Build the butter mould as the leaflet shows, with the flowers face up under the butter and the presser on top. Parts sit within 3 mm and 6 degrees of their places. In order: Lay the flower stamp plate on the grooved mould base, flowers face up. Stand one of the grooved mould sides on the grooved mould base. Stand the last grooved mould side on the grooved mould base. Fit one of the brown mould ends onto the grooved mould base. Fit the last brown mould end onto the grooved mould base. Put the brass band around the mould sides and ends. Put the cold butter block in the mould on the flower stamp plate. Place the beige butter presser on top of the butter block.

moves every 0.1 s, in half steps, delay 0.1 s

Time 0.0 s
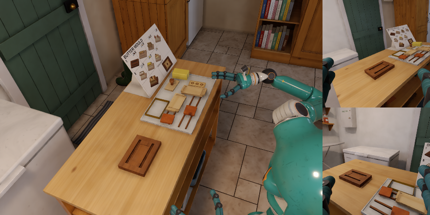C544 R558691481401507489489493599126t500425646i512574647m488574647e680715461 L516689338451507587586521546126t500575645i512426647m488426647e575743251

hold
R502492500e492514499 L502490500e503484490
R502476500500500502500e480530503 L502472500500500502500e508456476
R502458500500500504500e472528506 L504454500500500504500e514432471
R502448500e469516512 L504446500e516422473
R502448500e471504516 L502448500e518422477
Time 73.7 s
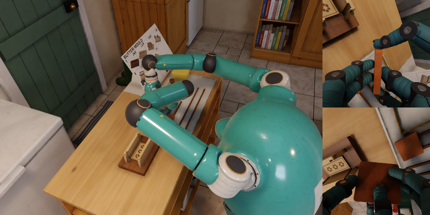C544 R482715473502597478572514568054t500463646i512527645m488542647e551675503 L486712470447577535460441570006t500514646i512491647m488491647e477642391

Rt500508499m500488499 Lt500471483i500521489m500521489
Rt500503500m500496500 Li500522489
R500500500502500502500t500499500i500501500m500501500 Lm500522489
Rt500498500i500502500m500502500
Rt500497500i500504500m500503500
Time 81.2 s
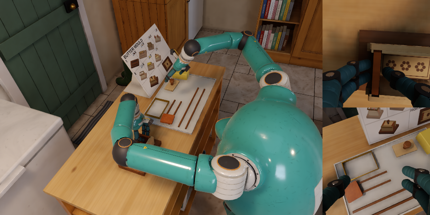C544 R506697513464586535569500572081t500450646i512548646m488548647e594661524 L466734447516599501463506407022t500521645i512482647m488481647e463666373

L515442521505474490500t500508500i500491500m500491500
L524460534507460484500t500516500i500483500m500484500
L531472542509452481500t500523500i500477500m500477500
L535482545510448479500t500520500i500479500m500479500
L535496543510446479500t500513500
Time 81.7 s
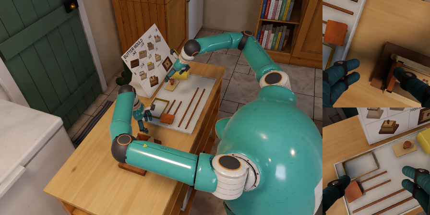C544 R506697513464586535569500572081t500450646i512548646m488548647e594661524 L473723457527595515501515401066t500542646i512459647m488459647e464664373

L533504544512446479500e497512492
L533508544512446479500e497512492
L535510545510446479500e497514492
L535512545510446479500e498516494
L535516543512446479500e498514496
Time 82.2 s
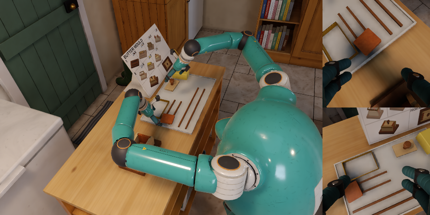C544 R506697513463586535569500572081t500450646i512548646m488548647e594661524 L482725468532587537548519414078t500548646i512453647m488453647e463667372

L535522543512446479500
L535536543510446479500
L537542547512444479500
L535544543511448481500
L524528524507470486500
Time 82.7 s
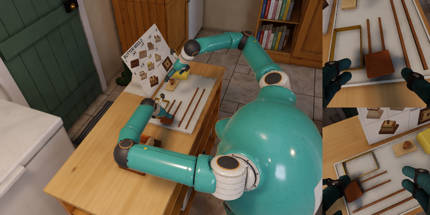C544 R506697513464586535569500572081t500450646i512548646m488548647e594661524 L492733481522577560587512452078t500548646i512453647m488453647e464671374

L508508507502490494500
hold
hold
L500524498500500502500
L498548496e506518506
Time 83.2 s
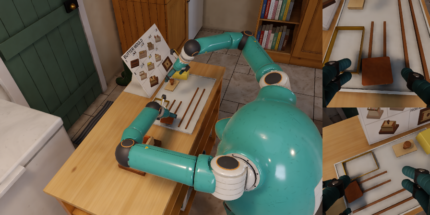C544 R506697513463586535569500572081t500450646i512548646m488548647e594661524 L493735483520575563591509460078t500548646i512453647m488453647e464673376

L498554496498500502500e506522506
L498542500
L500536500
L500524500t500495500i500503500m500503500
L500514498t500487500i500511500m500511500
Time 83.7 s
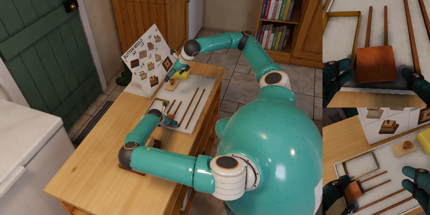C544 R506697513463586535569500572081t500450646i512548646m488548647e594661524 L493748483519576562591510460078t500548646i512453647m488453647e466679377

Lm500511500
L500502500t500499500i500500499m500500499
Lt500493499i500504499m500506499
Lt500480496i500513498m500516498
Lt500470492i500523496m500525496
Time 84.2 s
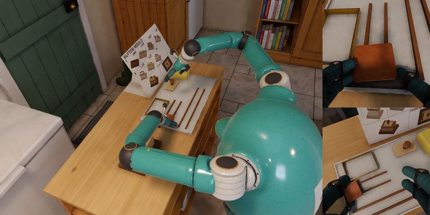C544 R506697513463586535569500572081t500450646i512548646m488548647e594661524 L493749483519576562591510460061t500538645i512462646m488459646e466680377

R498500498496500502500t500504500i500495500m500496500 L498494500t500473492i500520496
R483500483481492513500t500512500i500488500m500488500 L490464495506500498500t500472492i500523495m500527495
R468500468466484524500i500488500m500488500 L479430488512502497500t500474493i500521496m500525496
R461500459460480529500i500488500m500488500 L458418477522504496500t500475494e475476434
R461504459458478529500t500509500i500488500m500488500 L440420468533506492500t500476494i500520496m500524496e476498412
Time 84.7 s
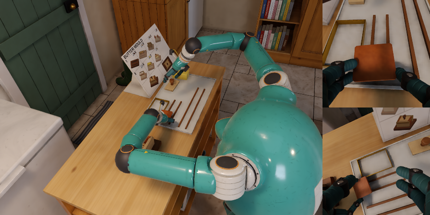C544 R501697508451586517562521575060t500460646i512537646m488538647e596663525 L490738481521571567591511460059t500537645i512463647m488459647e464677373

R459510461458478529500t500511500i500488500m500488500 L428426463539506489500t500477494i500519496m500523496
R459512461458480531500t500512500i500495500m500495500 L420428462543506489500
R461516461456480531500t500506500i500495500m500495500 L417438460545506489500
R461516461458480531500t500503499i500498500m500497499 L422446462545506489500
R457522461460480529500t500507498i500493499m500492499 L450468474530504494500
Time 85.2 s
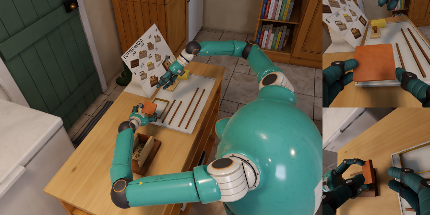C544 R488700494429563469532568565035t500473646i512525646m488525647e602679525 L468717470531535588590519461059t500537645i512463647m488459647e463694345

R454526463462482527500t500503499i500499500m500498500 Lt500478495i500518496m500522496
R454528465473488520500t500500501 L500498502502500498500
R458528467483492513500t500498501 L502502502
R473518478m500502500
R490508493m500501500
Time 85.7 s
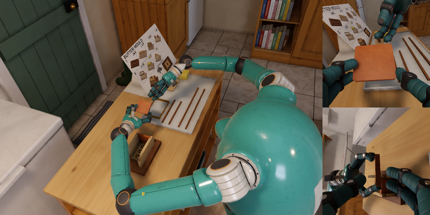C544 R477706486425542449514585551031t500475646i512523646m488523647e595695521 L465715469532530590590520461059t500537645i512463647m488459647e464697344

hold
hold
R483514487496504502500t500504500i500496500m500496500
R464524473492506503500t500504499i500497500m500497500
R462524473t500513495i500490497m500490497
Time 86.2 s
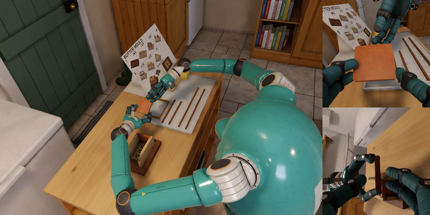C544 R474708483424541450514586549028t500477646i512522646m488522647e593697519 L465716469532530590590520461059t500537645i512463647m488459647e464697344

R467516480t500505500i500495500m500495500
R483510489
R494504496t500500502i500498501m500498501
R498502500t500503501i500496501m500496501
Rt500504500m500496500
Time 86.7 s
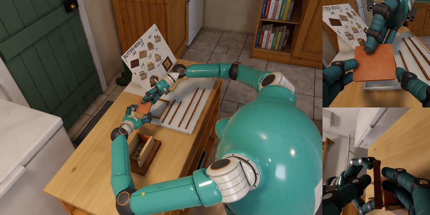C544 R468711480423539450514587548013t500485645i512515646m488515647e587700517 L465716469532530590590520461059t500537645i512463647m488459647e464697344

Rt500504500i500495500m500495500
Rt500505500i500494500m500494500
Ri500499500m500499500
Rt500509495i500492496m500492496
Rt500519489i500484492m500484492
Rt500527483i500477488m500477488
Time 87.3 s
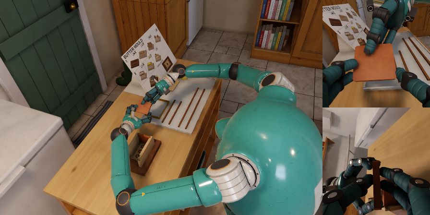C544 R468711480423539450514587548005t500489645i512512647m488512647e587700517 L465715469532530590590520461059t500537645i512463647m488459647e464697344

R498500498t500526484
Rt500525485
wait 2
Lt500489498i500509499m500511499
L500500500498500502500t500499500i500500501m500501500
Lt500501500i500498500m500499500
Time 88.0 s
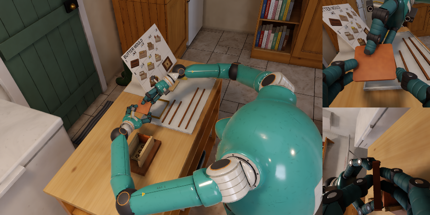C544 R468711479423540450514587548004t500490644i512511646m488511646e587700517 L465716469532531590590520461059t500537645i512463647m488459647e464697344

Lt500502500i500497500m500498500
L500502500t500503500i500495500m500497500
L498498494t500509500i500492500m500492500
L488488469t500511500i500491500m500492500
L476476440498498500500t500508500m500496500
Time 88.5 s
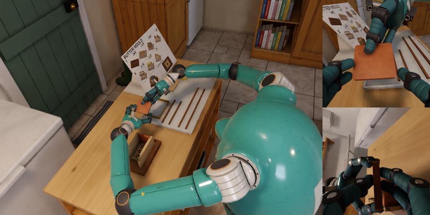C544 R468711479423539450514587548004t500490644i512511646m488511646e587700517 L465715468532531589590520461073t500544645i512456647m488453647e464696343

L465470425494496498500t500503500m500501500
R499498492504500498500 L457466423492494497500e499456434
R489490455521500489500 L449462422488490497500m500501500
R480480412539502481500 L445460422484490497500
R475480394548504477500 L442464418484488497500
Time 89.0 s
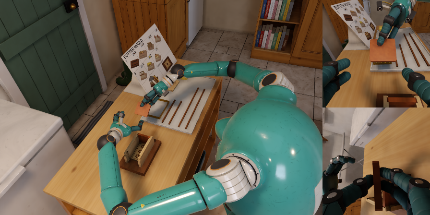C544 R466709470426552457520577560004t500490644i512511646m488511646e579691517 L452705445526540588593515467081t500549645i512452647m488451647e464684323

R473486392548504475500 L438470417484488497500
R473492392548504475500 L438476417482488497500
R475498394550504477500 L440480416482488497500e513452457
R473502392550504477500 L440480414484488499500
R473506392548504475500 L440480414484488499500
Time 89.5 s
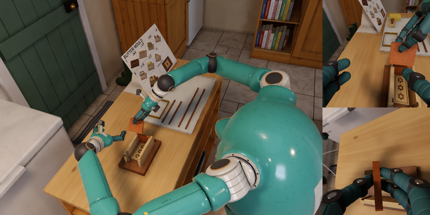C544 R460709444438578487534541585004t500490644i512511646m488511646e553676505 L436699424517551584597508475081t500549645i512451647m488451647e466674313

R475514398546502477500 L440482414482486497500
R480524410541502481500 L440486416482486497500
R487534435529502486500 L440492418482488497500
R491538461517500491500 L441496420484488497500e507476490
R495526484508500497500 L441500422484488499500
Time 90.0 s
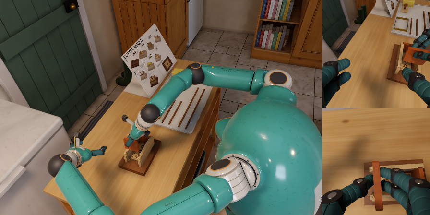C544 R454715421454587518540502592004t500490644i512511646m488511646e529665471 L419696400509564577599502486081t500549645i512451647m488451647e469666306

L445502426484488499500
L467502454490492499500
hold
L500502500498500500500
hold
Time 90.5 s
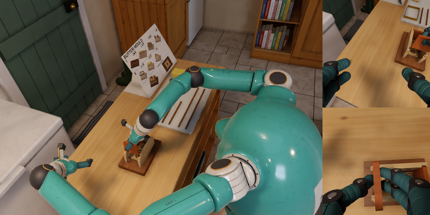C544 R454717420454587520540500592004t500490644i512511646m488511646e528666467 L410696387504570571600500493081t500549645i512451647m488451647e470663305

hold
R500502500
R498506500500502494500
R496508500501502488500
R494508498499502486500
R494510500499504486500
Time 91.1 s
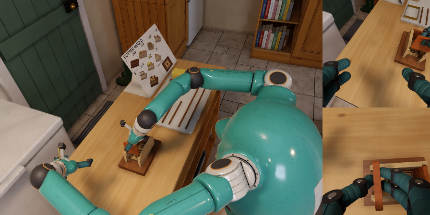C544 R454718420458588521541498591004t500490644i512511646m488511646e527666465 L410696387505570571600500493081t500549645i512451647m488451647e470663306

R498512500501502490500
R500510500
R500510500
R500508504
R500506506
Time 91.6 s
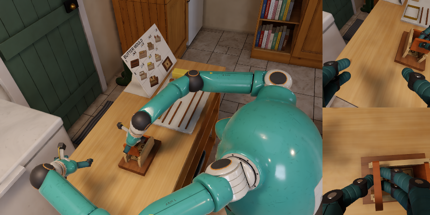C544 R453721420465591521542495591004t500490644i512511646m488511646e526667461 L410696387505570571600500493081t500549645i512451647m488451647e470663306

R498504504
R496504500
R498506498
R500506498502500502500
R504506498504500506500
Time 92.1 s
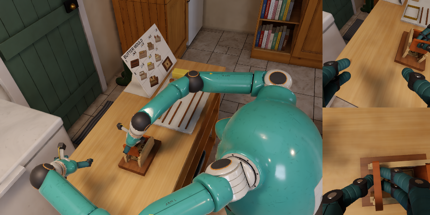C544 R453723421465591521542495591004t500490644i512511646m488511646e526668461 L410696387505570571600500493081t500549645i512451647m488451647e470663306

R506508496503500510500
R508510497503500512500
R506508496503500508500
R504504498502500504500
hold
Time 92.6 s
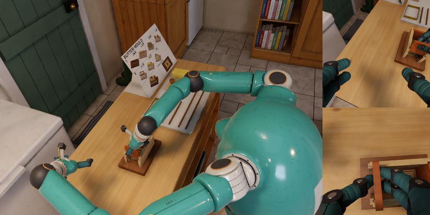C544 R454725420458587524542495591004t500490644i512511646m488511646e527669463 L410696387505570571600500493081t500549645i512451647m488451647e470663306

hold
hold
R500514502500502500500
R500528502
R500534500
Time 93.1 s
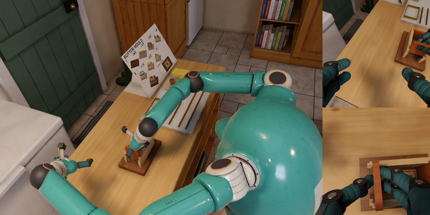C544 R454727420457587525543496590004t500490644i512511646m488511646e527670463 L410696387505570571600500493081t500549645i512451647m488451647e470663306

R500532500502500500500
R500530500t500524487i500477489m500477489
R500528500500500502500
R500522500
R500514500t500519490i500483492m500483492
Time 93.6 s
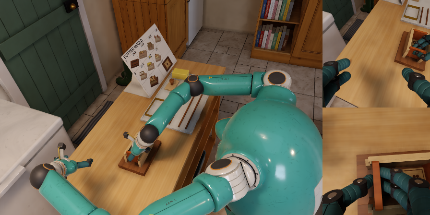C544 R454736420457587525543495590004t500490644i512511646m488511646e527675462 L410696387505570571600500493081t500549645i512451647m488451647e470663306

R500506500t500507497i500494498m500494498
R500502500502500502500t500499500i500501500m500501500
Rt500498500i500502500m500502500
Rt500497500i500503500m500503500
Rt500497500i500504500m500504500
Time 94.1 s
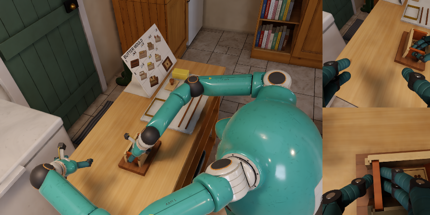C544 R454737420456586526543495590008t500487645i512513647m488513647e527676462 L410696387505570571600500493081t500549645i512451647m488451647e470663306

R500494502t500492500i500507500m500507500
R503468508
R507446521500500502500t500496501i500503500m500503500
R513450547502500504500t500490501i500509500m500509500
R521468576504498506500t500483501i500517500m500517500
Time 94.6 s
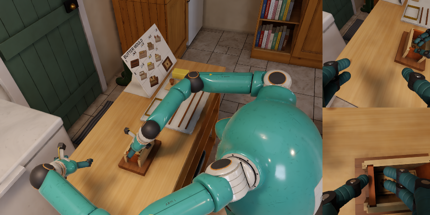C544 R455729424455585526543495590023t500479645i512520647m488520647e528672465 L410696387505570571600500493081t500549645i512451647m488451647e470663306

R526480594505496508500t500476500i500524500m500524500
R531490602505498510500t500474500i500527500m500527500
R531500606505498510500t500473500i500527500m500527500
R531506608505496508500t500473499i500526499m500526499
R531508606505496508500t500483500i500521499m500520499
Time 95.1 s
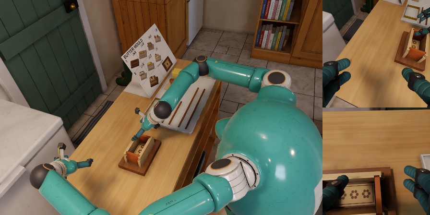C544 R463725451446579528541495591096t500443646i512556648m488556648e538668489 L410696387505570571600500493081t500549645i512451647m488451647e470663306

R531510606505498510500t500491500i500512499m500512499
R533512605505498510500t500494500
R533512603503498510500t500495499
R533514605505498510500t500498499
R533518605505496508500
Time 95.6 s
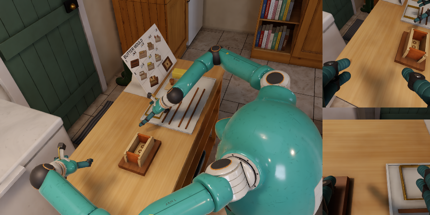C544 R471728480438572530539495592126t500426646i512572646m488572646e558669510 L410696387505570571600500493081t500549645i512451647m488451647e470663306

R531524600505496508500
R529528598505498510500
R529532596503498510500
R526530590503498508500
R516520555
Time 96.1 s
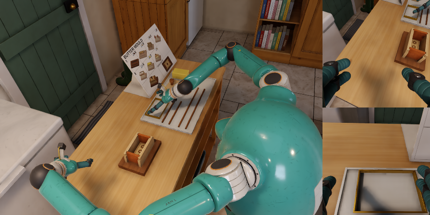C544 R480735507431565532537494593126t500427645i512572646m488572646e580673521 L410696387505570571600500493081t500549645i512451647m488451647e470663306

R505506518
hold
hold
hold
Rt500495498i500505498m500505498
Rt500485492i500515493m500515493
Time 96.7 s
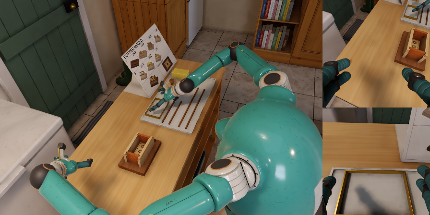C544 R481737512430564532537494593126t500427645i512572646m488572646e585674523 L410696387505570571600500493081t500549645i512451647m488451647e470663306

Rt500477485i500524487m500524487
Rt500477483i500525485m500525485
Ri500517488m500517488
hold
hold
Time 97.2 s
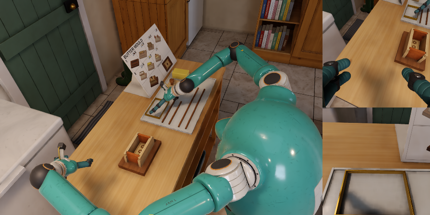C544 R481737512430564532537494593126t500400628i512600631m488600631e585674523 L410696387505570571600500493081t500549645i512451647m488451647e470663306

Rm500501499
Rt500504504i500495503m500495503
Rt500512510i500487508m500487508
Rt500512510i500487508m500487508
Rt500504503i500498501m500498501
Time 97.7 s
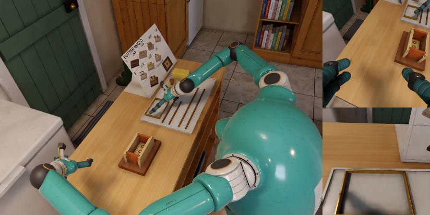C544 R481737512430564532537494593126t500407634i512592635m488592635e585674523 L410696387505570571600500493081t500549645i512451647m488451647e470663306

Rt500513508i500491505m500491505
Rt500504503i500497502m500496502
Rt500511506i500490505m500490505
Rt500501500i500499500m500500501
R500504500t500496498i500501500
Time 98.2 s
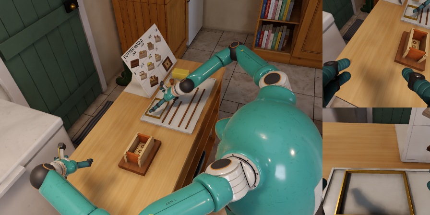C544 R481737512430564532537494593126t500417640i512584639m488584639e585674523 L410696387505570571600500493081t500549645i512451647m488451647e470663306

R496524498502498502500t500494497m500503499
R494546496e488528493
R494550498
R496540500
R500534498
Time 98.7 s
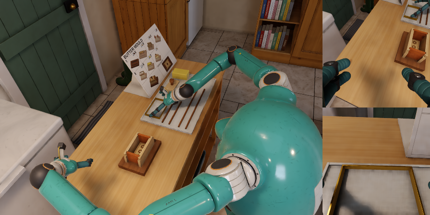C544 R480747511430564532536493593126t500412638i512587639m488587639e583680521 L410696387505570571600500493081t500549645i512451647m488451647e470663306

R500524500t500505503i500496503m500495503
R500514500t500512508i500488508m500487508
R500506500t500512507i500488507
Rt500512505i500487505m500499501
Rt500505502i500496502m500495502
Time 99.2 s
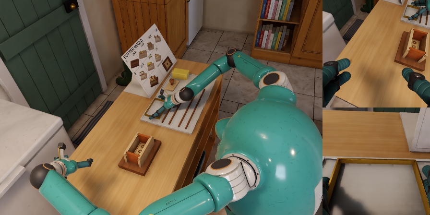C544 R480750511429563532536494593126t500420643i512577645m488581643e583682521 L410696387505570571600500493081t500549645i512451647m488451647e470663306

R500504502t500515505i500490503m500484505
Rt500527507i500481505m500472508
R500498500t500531508i500479505m500471509
R497472486t500533508i500481504m500467510
R492442467i500488502m500464510
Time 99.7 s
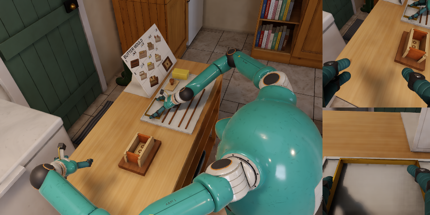C544 R480749510430564531536494593125t500426645i512555651m488583642e583682521 L410697387505570571600500493081t500549645i512451647m488451647e470663306

R484432437t500532505i500490501m500465510e466468494
R478442412t500512499i500496499m500488501e449478484
R500502504t500474494i500523494m500519495
Rt500470494
hold
